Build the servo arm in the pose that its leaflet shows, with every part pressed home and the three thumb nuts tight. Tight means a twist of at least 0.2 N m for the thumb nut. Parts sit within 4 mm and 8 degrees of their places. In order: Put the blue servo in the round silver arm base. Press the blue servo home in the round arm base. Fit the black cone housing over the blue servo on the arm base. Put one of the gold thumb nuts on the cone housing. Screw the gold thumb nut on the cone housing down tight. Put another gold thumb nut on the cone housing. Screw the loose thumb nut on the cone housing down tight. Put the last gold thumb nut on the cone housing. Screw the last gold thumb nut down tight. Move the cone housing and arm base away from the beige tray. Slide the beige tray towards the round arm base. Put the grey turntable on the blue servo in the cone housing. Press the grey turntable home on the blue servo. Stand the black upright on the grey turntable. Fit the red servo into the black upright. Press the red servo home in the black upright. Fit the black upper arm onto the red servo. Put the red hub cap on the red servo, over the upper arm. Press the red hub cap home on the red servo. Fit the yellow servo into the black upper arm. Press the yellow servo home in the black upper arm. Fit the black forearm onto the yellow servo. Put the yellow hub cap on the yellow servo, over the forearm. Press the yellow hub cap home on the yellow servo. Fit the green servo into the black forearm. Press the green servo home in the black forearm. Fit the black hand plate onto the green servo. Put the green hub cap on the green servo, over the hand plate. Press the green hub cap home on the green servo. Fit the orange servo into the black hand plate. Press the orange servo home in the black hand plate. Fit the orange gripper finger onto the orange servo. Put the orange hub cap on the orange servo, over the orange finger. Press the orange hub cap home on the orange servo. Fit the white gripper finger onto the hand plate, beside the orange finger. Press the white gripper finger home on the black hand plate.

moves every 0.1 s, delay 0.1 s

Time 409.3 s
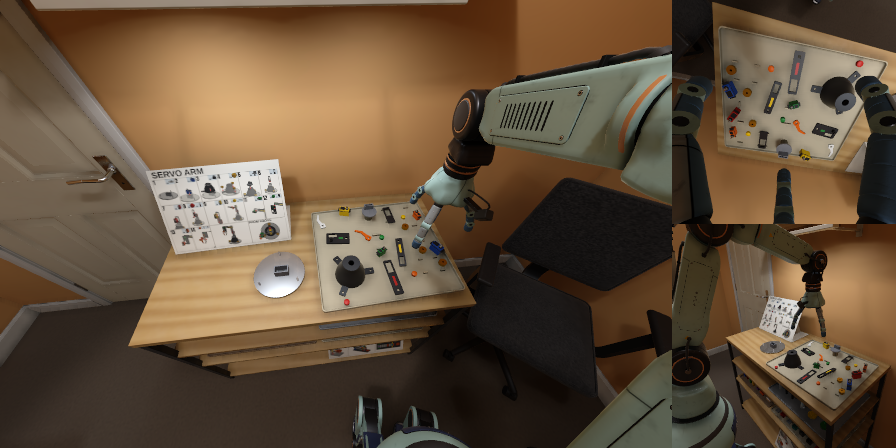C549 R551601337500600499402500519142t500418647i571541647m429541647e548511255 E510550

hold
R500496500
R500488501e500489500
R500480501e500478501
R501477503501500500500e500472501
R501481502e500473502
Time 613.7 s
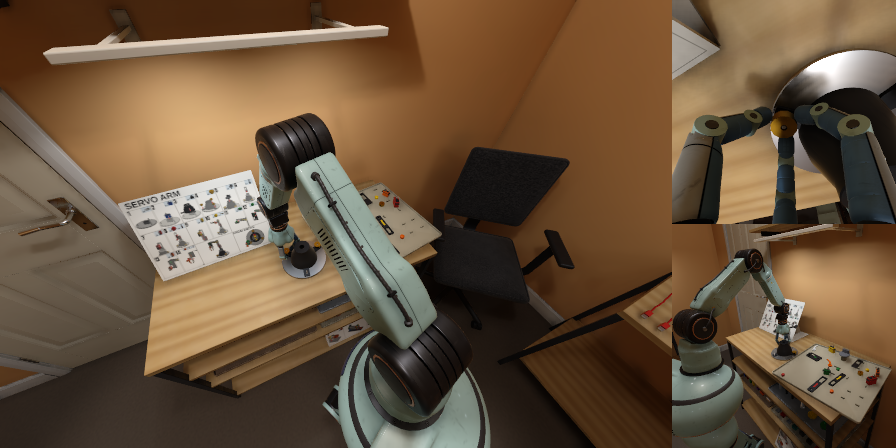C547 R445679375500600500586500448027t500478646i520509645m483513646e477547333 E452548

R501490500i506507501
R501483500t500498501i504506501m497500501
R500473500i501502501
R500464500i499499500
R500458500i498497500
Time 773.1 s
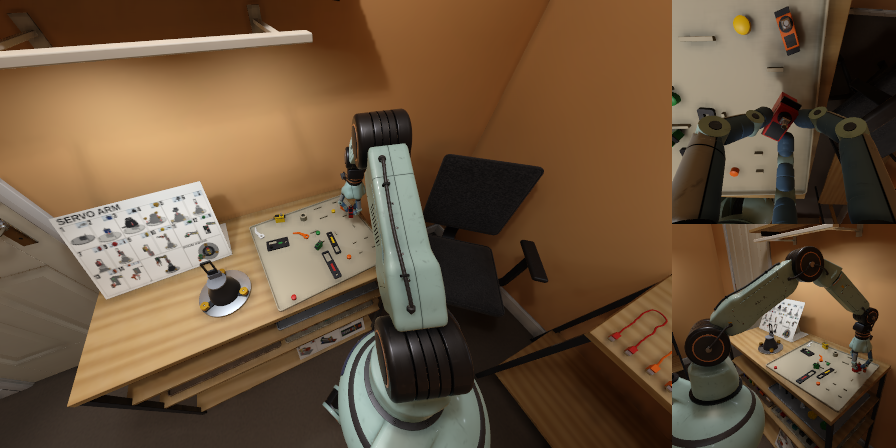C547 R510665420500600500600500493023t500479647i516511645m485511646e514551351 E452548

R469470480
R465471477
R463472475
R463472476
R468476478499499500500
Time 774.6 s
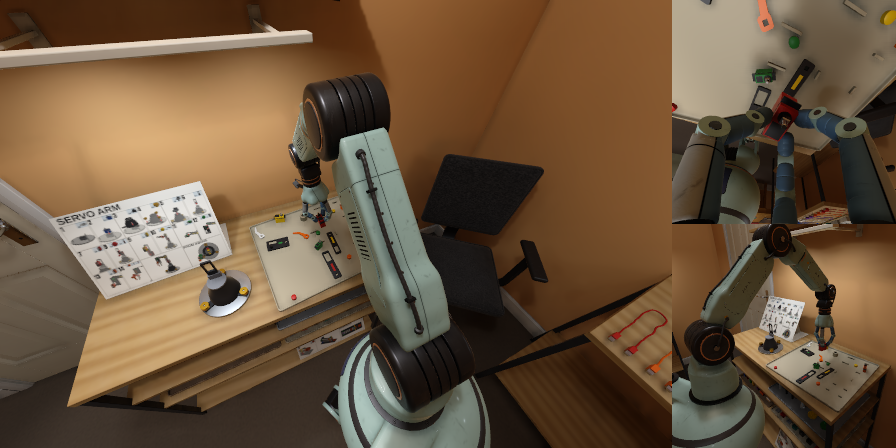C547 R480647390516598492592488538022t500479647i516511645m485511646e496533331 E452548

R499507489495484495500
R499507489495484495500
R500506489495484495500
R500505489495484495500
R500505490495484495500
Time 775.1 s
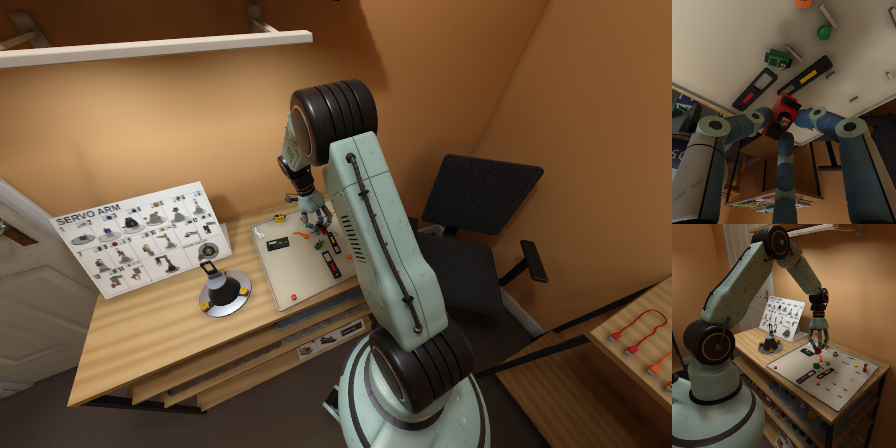C547 R480650384528595490574485565022t500479647i516511645m486511646e492535331 E452548

R500505490494484495500i497496498m505493497
R500505491494484495500
R500505491494484495500
R500504491494484495500
R500503491494484495500
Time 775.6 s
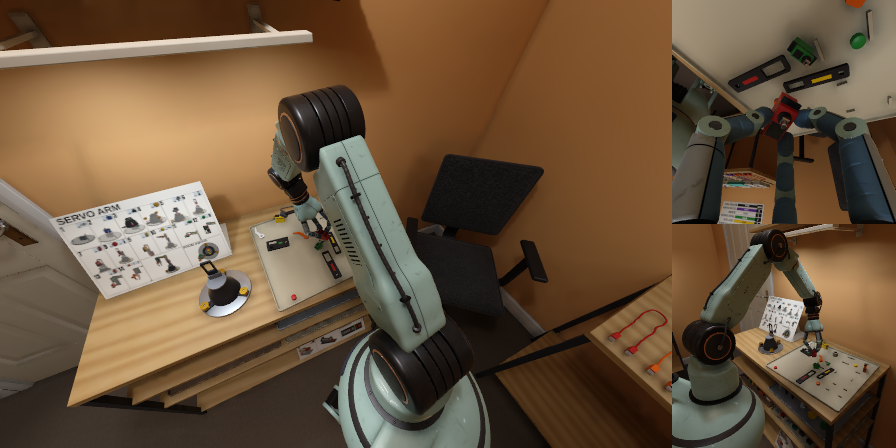C547 R481653379540591490549488586022t500479647i515511645m485511646e488536330 E452548

R500503492494484495500i496496498m506495497
R501503493494484495500
R500503493494484495500
R500503493494485494500
R500502493493485494500
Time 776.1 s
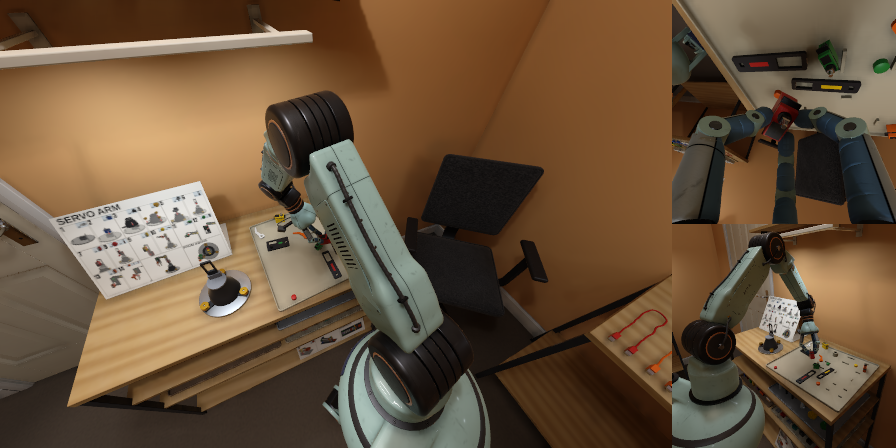C547 R481655375551586494520496598022t500479647i515511645m486511646e483538329 E452548

R500502494493485494500
R500502494493485494500
R500502494493485494500m505493497
R500501495493485495500
R499501495493485494500
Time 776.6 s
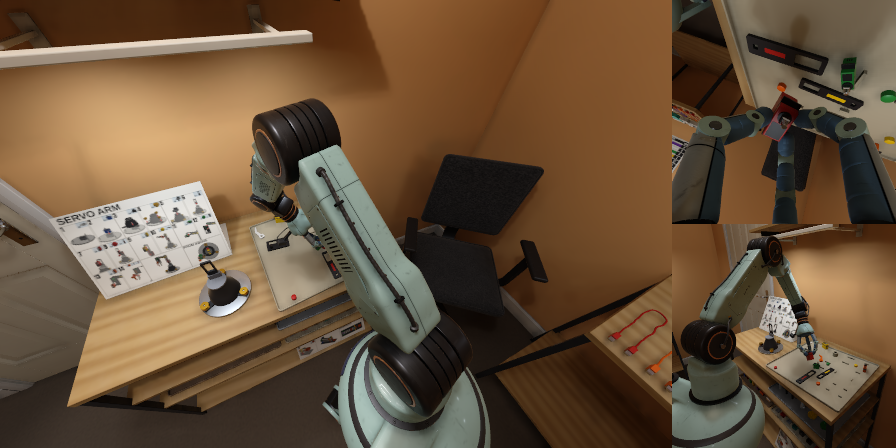C547 R482655372561579499491508599022t500479647i515511645m486511646e479540328 E452548

R499501495493485494500
R499500496493485494500
R499500496493485493500
R498500496493485493500
R498500496493486493500
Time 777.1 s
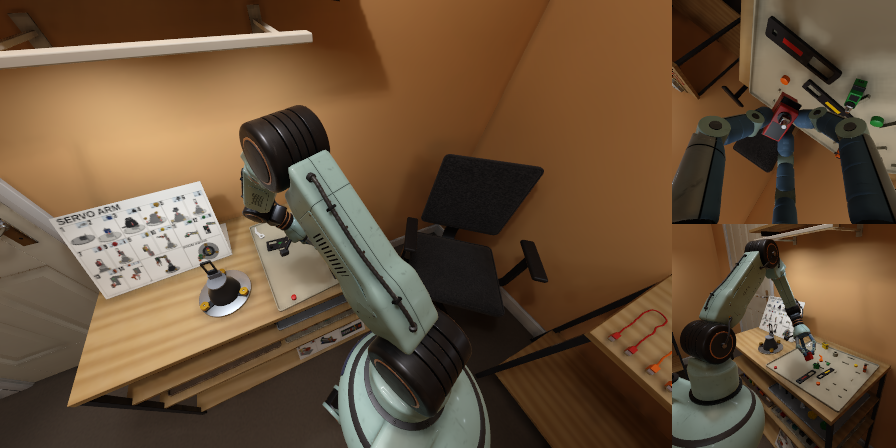C547 R481655369569572507465524590022t500479647i515511645m486511646e475542326 E452548

R498500497493486493500
R498500497493485493500
R498499497493486493500
R497499497493486493500
R496500498492486492500
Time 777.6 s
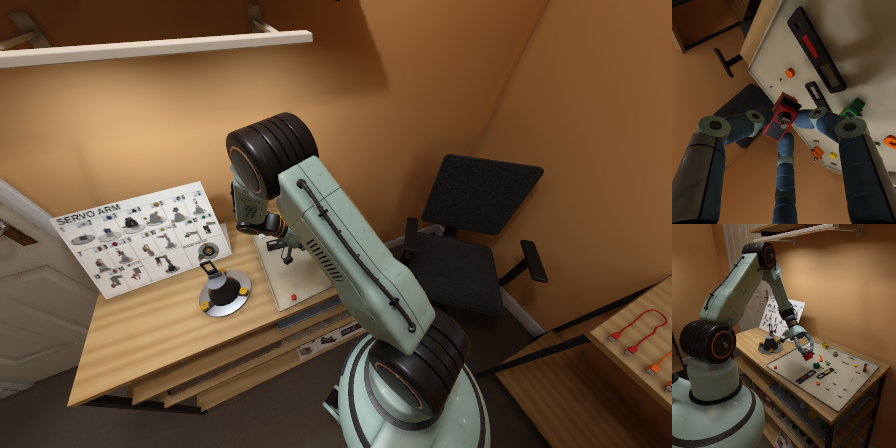C547 R480655368574564518447542574022t500479647i515511645m486511646e470543323 E452548

R496500498493487493500
R498499499496492496500
hold
R500500500
hold
R499500499500499499500
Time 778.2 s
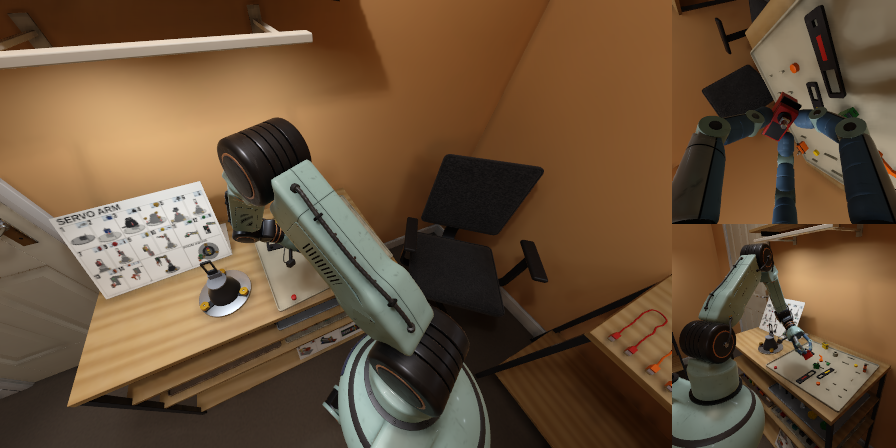C547 R479655368576560524440552561022t500479647i515511645m486511646e468544321 E452548

R498500499497494496500
R497499498495489493500
R496499498494487492500
R495499498493486491500
R494499498492486491500
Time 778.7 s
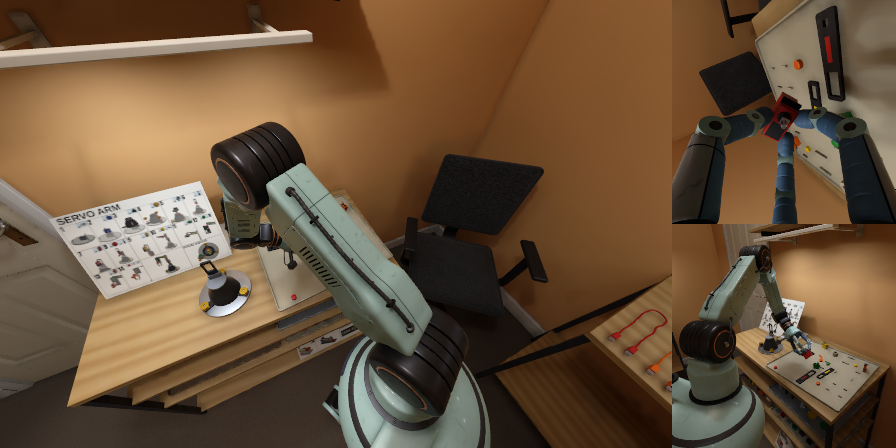C547 R478654367577555531437561549022t500479647i515511645m486511646e465546320 E452548

R494498498493487491500
R494498498494487491500
R493499498493487490500
R492498499493487490500
R491498499494487490500
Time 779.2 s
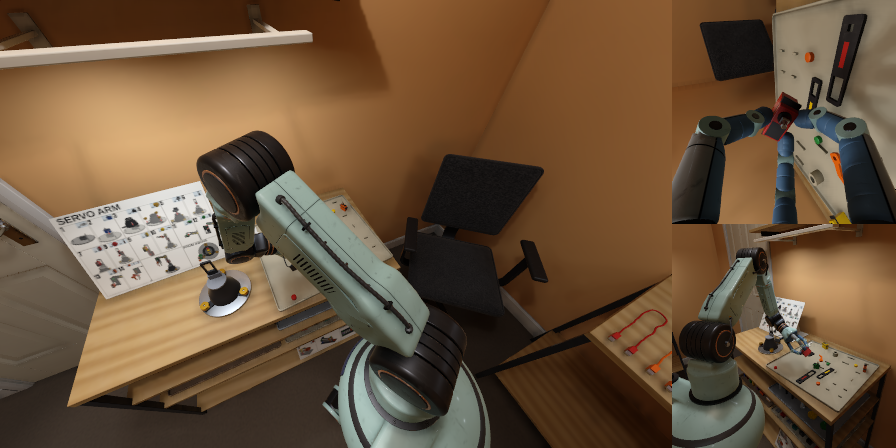C547 R475653367577547544440577523022t500479647i515511645m486511646e461548317 E452548

R492498498494487490500
R492499498494487490500
R491498498494488490500
R490498498494487489500
R490498497494487489500m504492497
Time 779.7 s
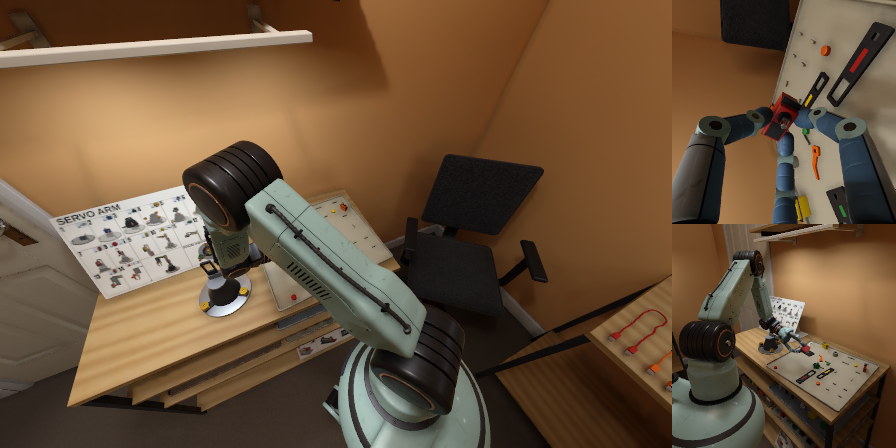C547 R470652366573539557453588499022t500479647i515511645m486511646e457549313 E452548

R489499497495488489500
R489498497495488489500m506495497
R489498497495488489500
R488498497495488488500
R487499497496488488500
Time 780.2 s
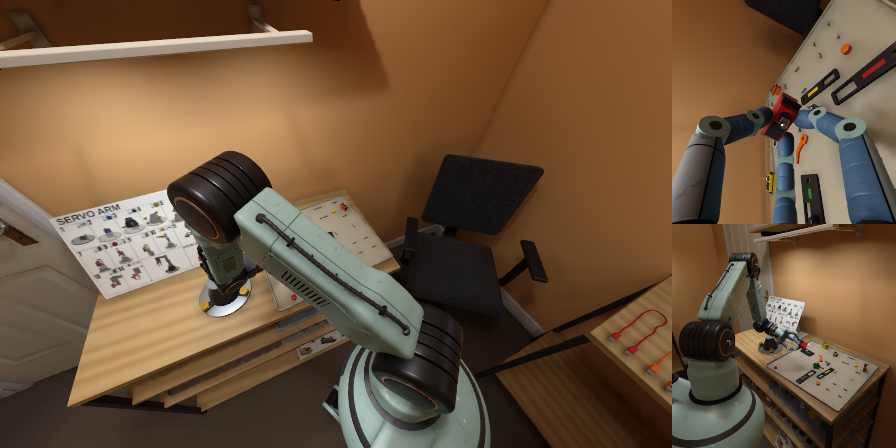C547 R463650365565531569475595481022t500479647i515511645m486511646e454551309 E452548

R487499496496488488500
R487498495496488488500
R486498495496488488500
R486499495497488487500
R486499494497488487500
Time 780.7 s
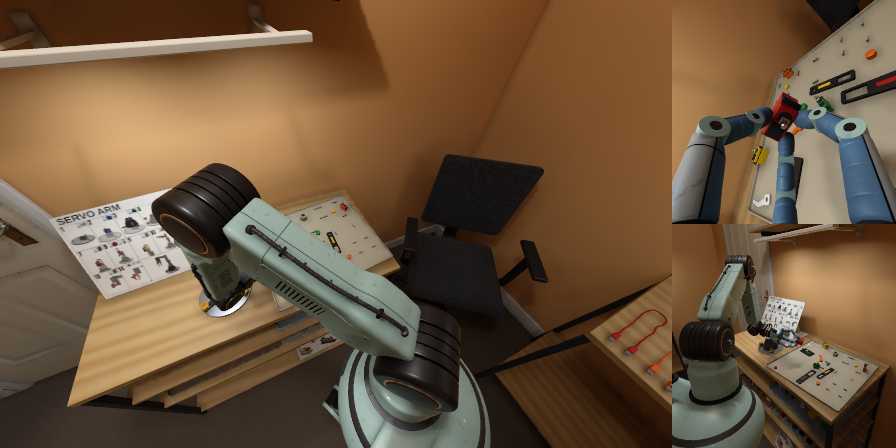C547 R456649364554524581503595470022t500479647i515511645m486511646e450553304 E452548

R486499494497488487500
R485499493497488487500
R484499493498488487500
R484499492498489488500
R484499491498489487500m505493497
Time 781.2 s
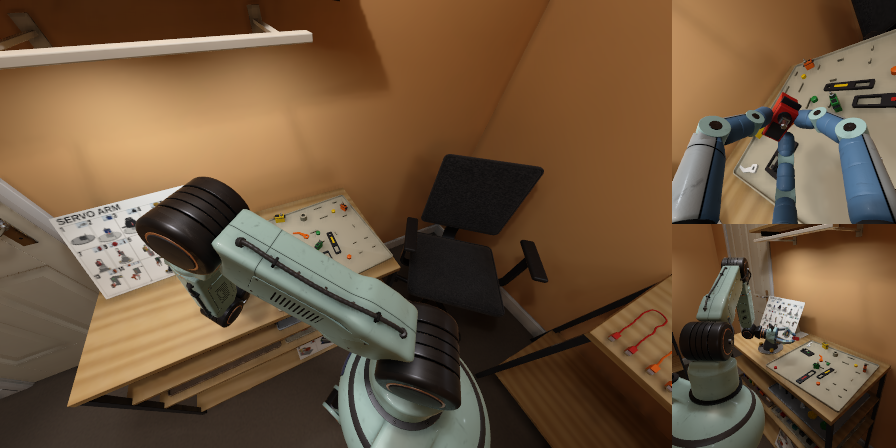C547 R447649360540517590533589469022t500479647i515511645m486511646e447555299 E452548

R485499491499488487500
R484500490500488487500
R484500490500489487500
R483499489500489487500
R484499489500489487500
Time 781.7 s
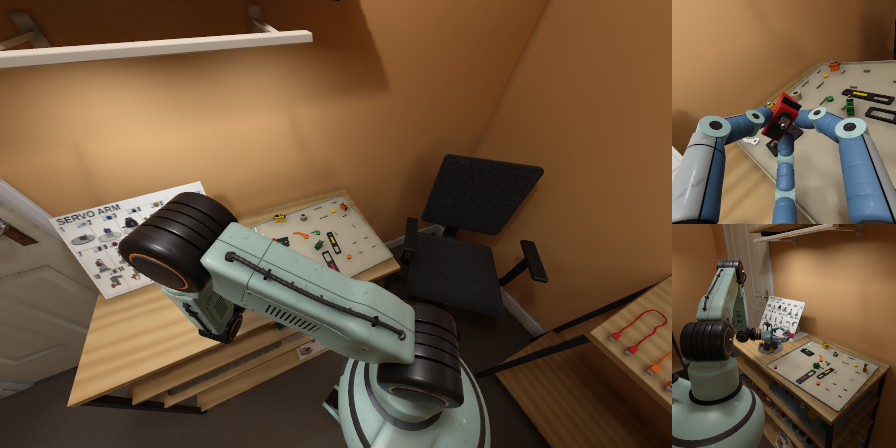C547 R438648355523511597560576477022t500479647i515511645m486511646e444557294 E452548

R483500487501488486500
R483501486501488486500
R484501486502489487500
R484500486502489487500
R483500485502489487500
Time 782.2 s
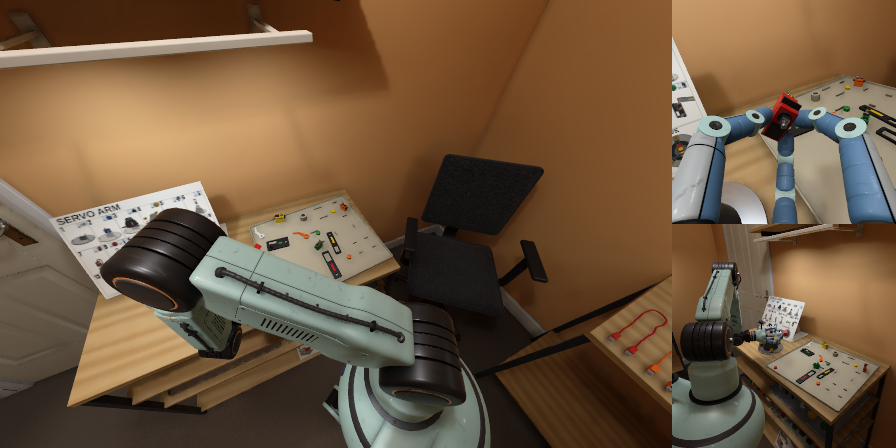C547 R428648349504506600581558493022t500479647i515511645m486511646e442559288 E452548

R484500484503489487500
R484501482503488487500
R484501482503489487500
R484501481504489487500
R484502481505488487500
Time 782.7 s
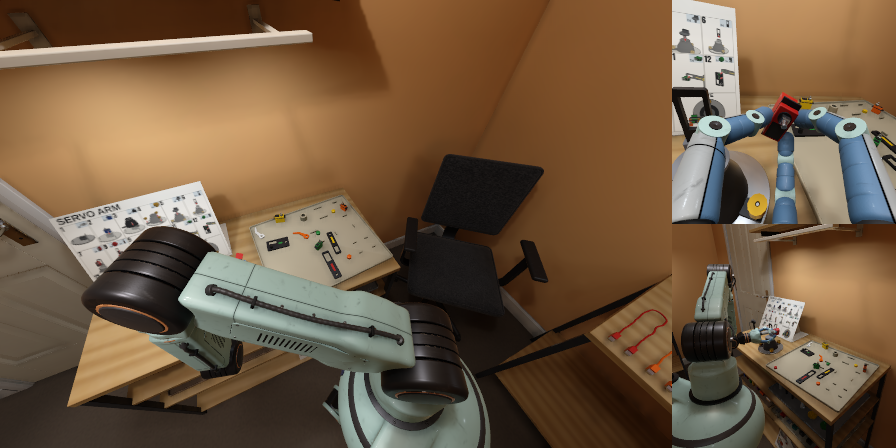C547 R418648339484503599592536514022t500479647i515511645m486511646e440560282 E452548

R484502479505488487500
R485502478505489488500
R485501478506489488500
R485501484505489489500
R485501492504491491500
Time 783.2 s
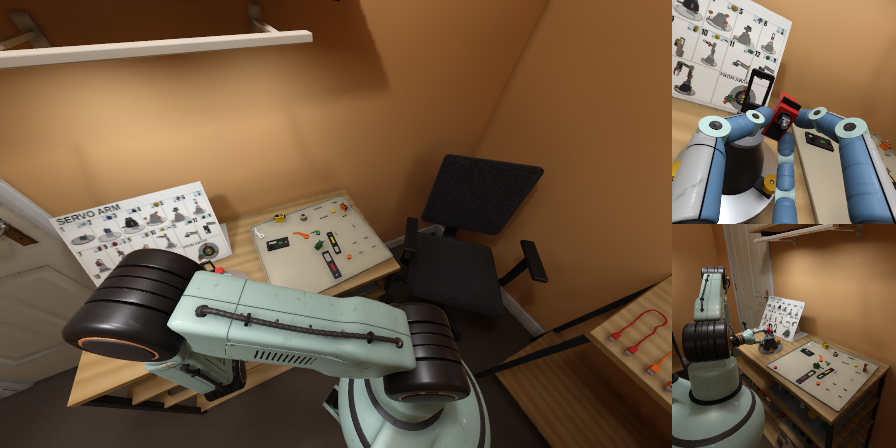C547 R409649328464500593593511536022t500479647i515511645m486511646e439563275 E452548

R487501501503494494500
R489501507502496497500
R493500509
R497500507
R499500503
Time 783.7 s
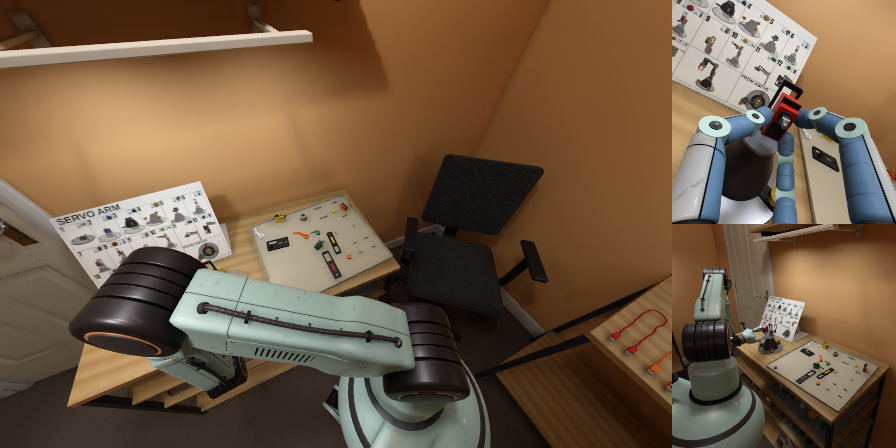C547 R402649328455500589589499545022t500479647i515511645m486511646e439563278 E452548

R500500501500500499500
hold
hold
R498500503500500501500
R497499506500501501500
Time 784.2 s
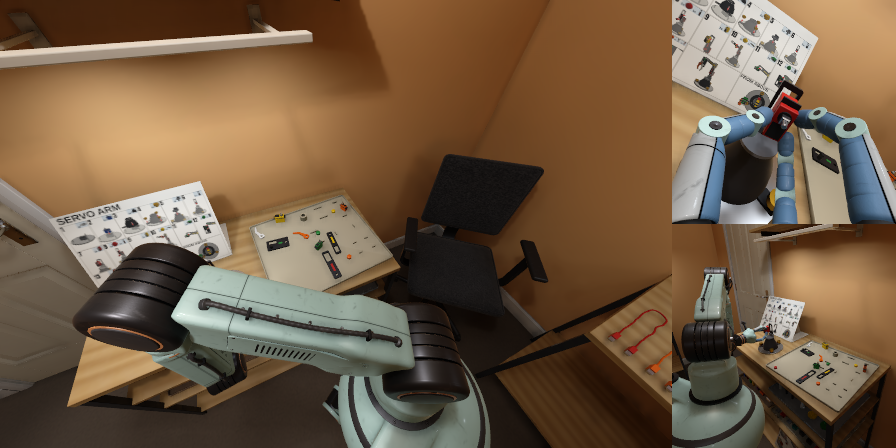C547 R402649329455500589589499545022t500479647i515511645m486511646e439563278 E452548

R497499507
R497499506
R498500503500500501500
hold
R500500500
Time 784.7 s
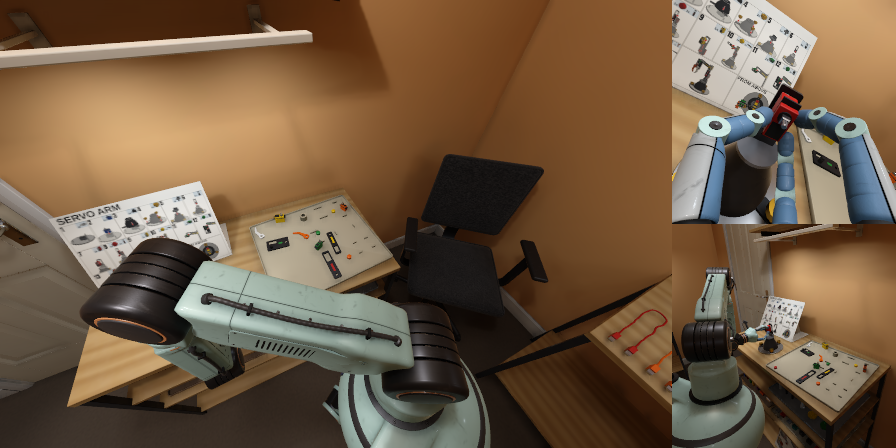C547 R400649332456499590590500544022t500479647i515511645m486511646e439563280 E452548

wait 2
R501500500499500500500
R501501500
R500501501
R500501502
hold
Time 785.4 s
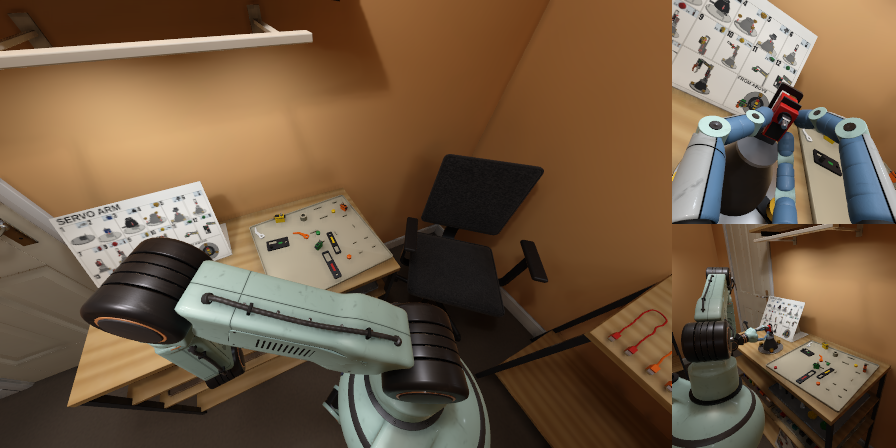C547 R401650332456500590590501544022t500479647i515511645m486511646e439563281 E452548

R499500501
R499500501
R499500502
R499500503
R499500504
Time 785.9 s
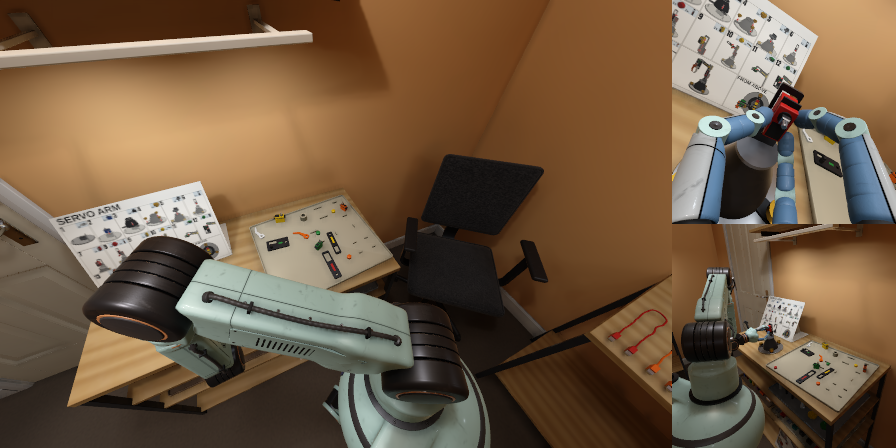C547 R400650333455500590590501545022t500479647i515511645m486511646e439563281 E452548

R500500500
R501500498
hold
hold
hold
